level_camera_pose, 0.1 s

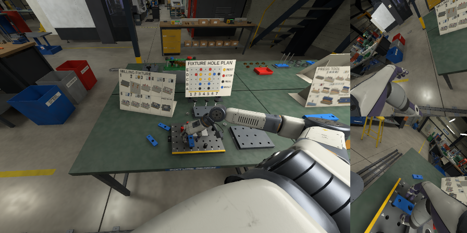R 90 567 358, -2 100 0, -100 -2 -4, 47, tips 15 16 124, 24 77 126, 6 77 125, -10 40 59, -22 41 53. L -579 280 24, 0 100 0, 47 0 -88, 96, tips 15 12 123, 21 -106 124, 4 -106 125, -13 -107 122, -28 -104 102. Base. Head -28 47. Camera 1496, 0 73 69, 100 0 0
R522642339498600500400498496047t500500500i500500500m500500500r500500500l500500500 L355570256500600500547500412096t500500500i500500500m500500500r500500500l500500500 B500500500 E500500

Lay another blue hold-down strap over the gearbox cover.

R522642339498600500400498496045t500501500i499499500m500499500r500500502l501498505
